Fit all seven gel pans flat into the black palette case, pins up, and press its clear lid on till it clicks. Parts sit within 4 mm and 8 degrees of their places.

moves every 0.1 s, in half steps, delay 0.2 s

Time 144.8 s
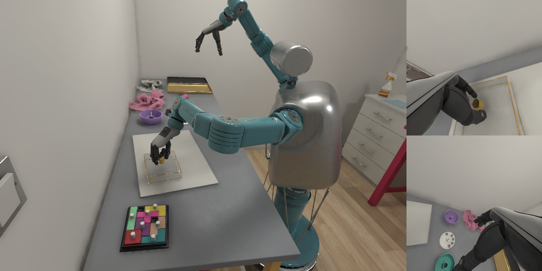C530 R509544525500600501409500541096t515488623i521606624m504606625e577537555 L468632429500600499561501579020t515478624i515428626m506456574e521576387

L500498497
L502498499t500495500i500507500
Lt500495500i500507500
Li500507500
Lt500496500i501507500
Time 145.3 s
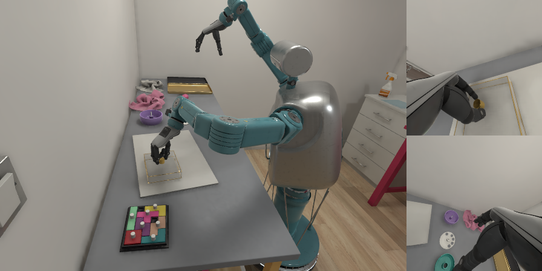C530 R509544525500600500409500541096t515488623i521606624m504606625e577537555 L468631429500600500561501579013t516473624i515434626m506456574e521576387

Lt500498499i501504499
L500500500t500493498i501508497m500500499
L500492500t501488496i502513495m500500497
L502480499t501486496i502513495e502488499
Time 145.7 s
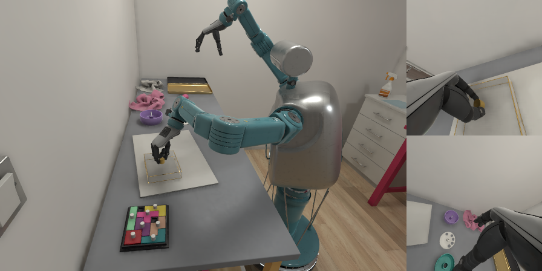C530 R509544525500600501409500541096t515488623i521606624m504606625e577537555 L468631429500600500561501579009t516472625i516438626m506456574e521576387

L502466499t501486496i502513496m500500497e506484501
L500458500m500500497e502484503
L498472501m500500497
Lm500500497
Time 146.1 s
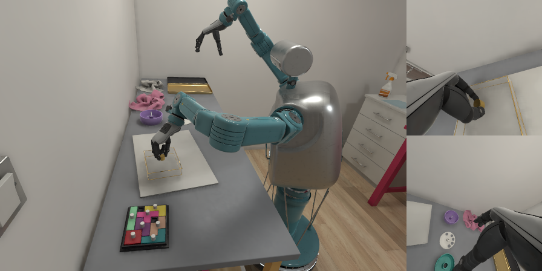C530 R509544525500600500409500541096t515488623i521606624m504606625e577536555 L468626428500600500561501579008t516471624i516439625m506456571e522574386

hold
Lm500500497
L499498496
L498490474
L500482448500502500500m500500497
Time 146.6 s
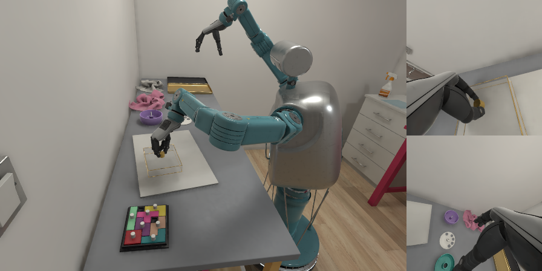C530 R509544525500600501409500541096t515488623i521606624m504606625e577537555 L468624429500600500561500579008t516471624i516439626m507456567e522573387

L498484422500506500500
L497490404500510500500
L497498394500512500500m500499498
L499500392500510503500
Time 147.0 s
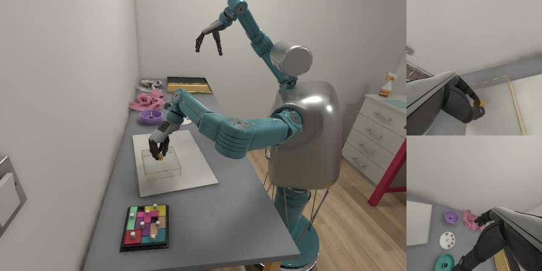C530 R509544525500600500409500541096t515488623i521606624m504606625e577537555 L468621419500600500563500578008t516471624i516439626m507456564e527576379

L499500392498510501500
L498498391498510501500
L497498386498510501500
L497498386498510501500
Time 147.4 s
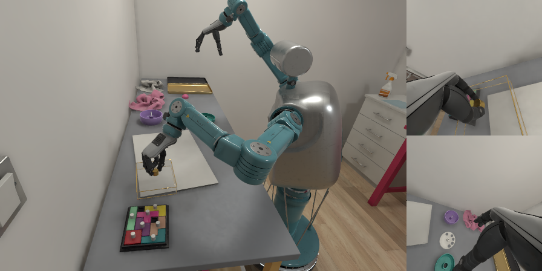C530 R509544525500600500409500541096t515488623i521606624m504606625e577537555 L467621396499600500569501572008t516470624i516439626m507455562e541586367

L500500397500510500500
L500502411500508500500
L502514434
L502526459498502501500
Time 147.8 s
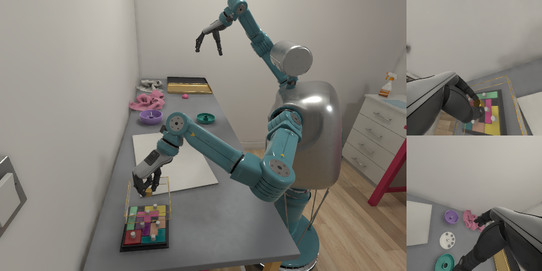C530 R509544525500600500409500541096t515488623i521606624m504606625e577537555 L467621372499600500574501567008t516470624i516439626m507455562e551594362

L502532479
L501530494e507514500
L500518500
hold
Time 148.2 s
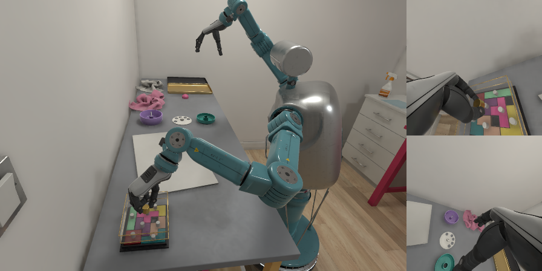C530 R509544525500600500409500541096t515488623i521606624m504606625e577537555 L467626361499600500576501565008t516470624i516439626m507455562e556596361

L501500502
hold
hold
L500502500500502500500
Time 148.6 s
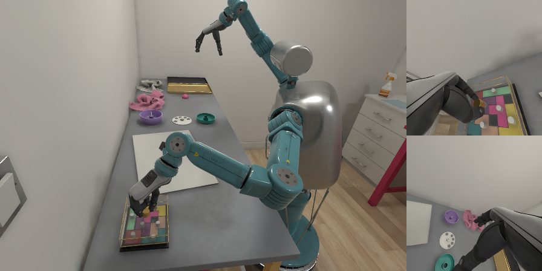C530 R509544525500600501409500541096t515488623i521606624m504606625e577536555 L468628361499600499576501565008t516470624i516439626m507455562e556598361

L500506503500504500500
L501508502
L500506500
L500508500
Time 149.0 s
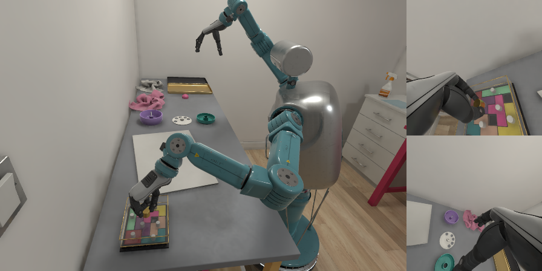C530 R509544525500600501409500541096t515488623i521606624m504606625e577536555 L468629362499600499577501564008t516470624i516439626m507455562e556598361

L500510500
L500510500
L500508500
L500504500
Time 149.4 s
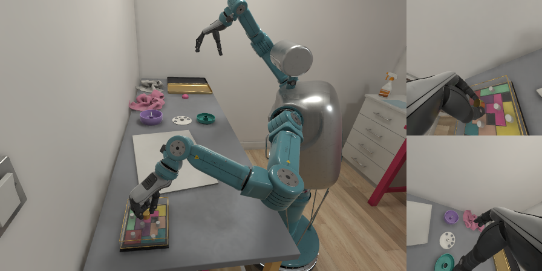C530 R509544525500600500409500541096t515488623i521606624m504606625e577536555 L468631362499600499577501564008t516470624i516439626m507455562e557598360

hold
hold
L500506500t501490498i502511497
L500512500t501492498i501509497
L502518499499500498500t501493499i501507498
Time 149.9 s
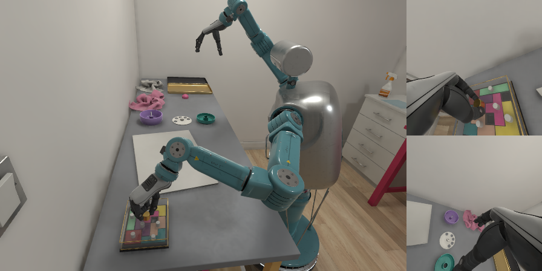C530 R509544525500600501409500541096t515488623i521606624m504606625e577536555 L467632362499600499577501564008t516470624i516439626m507455562e557598360

L502522499499500498500t501494499i501506498m500500501
L500522500t501495499m500501502
Lt501496499m500501503
L502510499i501506499m500501503
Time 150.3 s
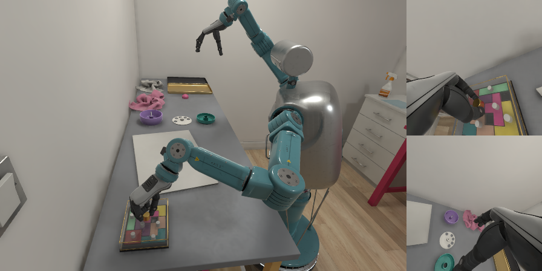C530 R509544525500600500409500541096t515488623i521606624m504606625e577536555 L467633362498600499577503564008t515470624i515439626m507455563e557598360

L502500499t501497500i500505499m500500503
L500492500
L500488500m500500502
L500488500
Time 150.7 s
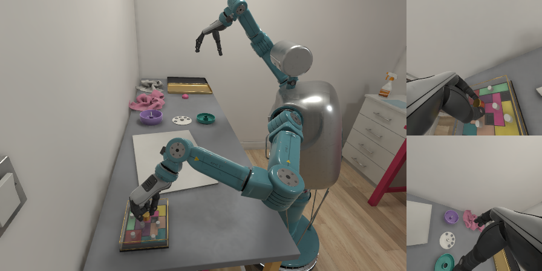C530 R509544525500600500409500541096t515488623i521606624m504606625e576537555 L467632362499600499577502564009t516471624i515438626m507456566e557598360

hold
Li501505499m500500501
hold
Lt500497499i500503499
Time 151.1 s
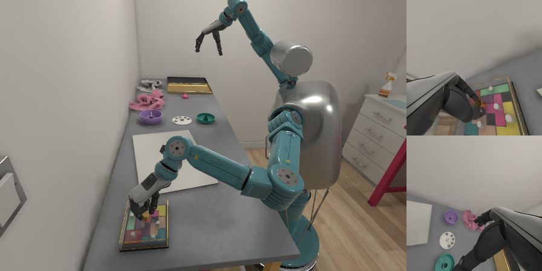C530 R509544525500600501409500541096t515488623i521606624m504606625e577536555 L467631362499600499577502564009t516471625i516439626m507456568e557598360

Lt500499500i500501500
L500494500t500501500i500499500m500500499
L500492500t500501500i500499500
L500488500t500502500i500498500
L502478499502500499500t500503500i499496500m500500501
L502462499t500507500i500491500m500500502
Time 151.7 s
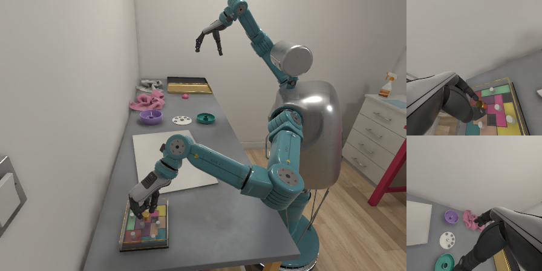C530 R509544525500600501409500541096t515488623i521606624m504606625e577536555 L467629362499600499577502564010t516472625i515438626m507456567e556598360

L507444503502500499500t500512499i500487499
L512432506t500512499i500487499m499500502
L520430510t500507500m499500505
L525436514
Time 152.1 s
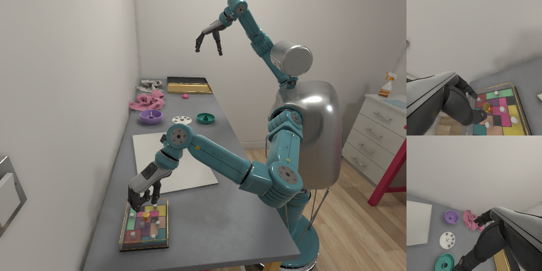C530 R509544525500600500409500541096t515488623i521606624m504606625e577536555 L468620362499600500577501564024t515481625i515427626m507456569e555596361

L528450515
L528466515
L519482509
hold
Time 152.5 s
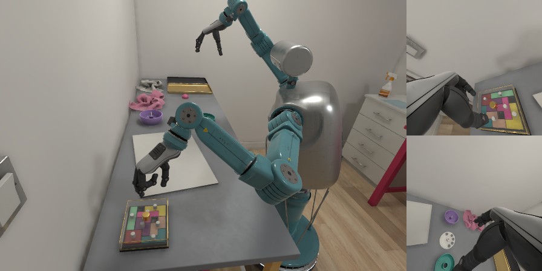C530 R509544525500600500409500541096t515488623i521606624m504606625e577536555 L474607365499600500577501564032t515486625i515421625m506456574e554594361

hold
hold
hold
hold
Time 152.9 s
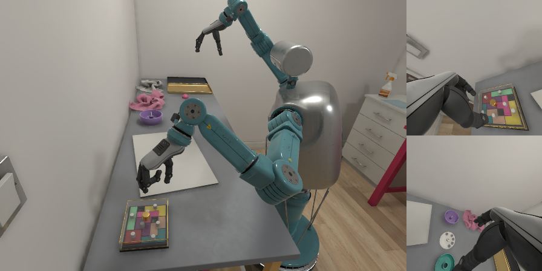C530 R509544525500600500409500541096t515488623i521606624m504606625e577536555 L475606366499600500577501564032t515486625i515421625m506456574e554594361

hold
hold
hold
hold
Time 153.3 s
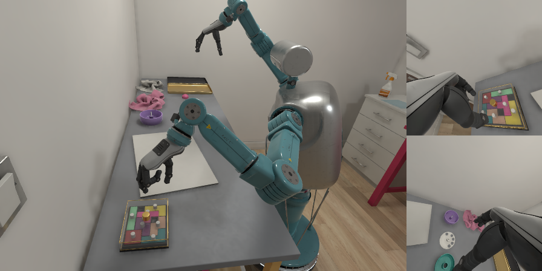C530 R509544525500600501409500541096t515488623i521606624m504606625e577536555 L475606366499600500577500564032t515486625i515421625m506456574e554594361

hold
hold
hold
hold
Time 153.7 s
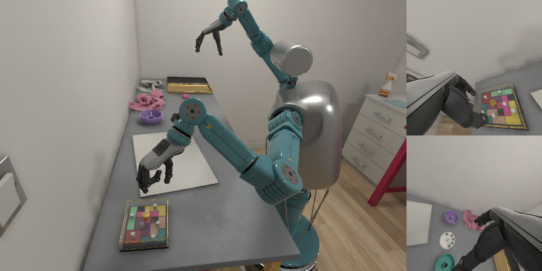C530 R509544525500600501409500541096t515488623i521606624m504606625e577536555 L475606366499600500577500564032t515486625i515421625m506456574e554594361

done
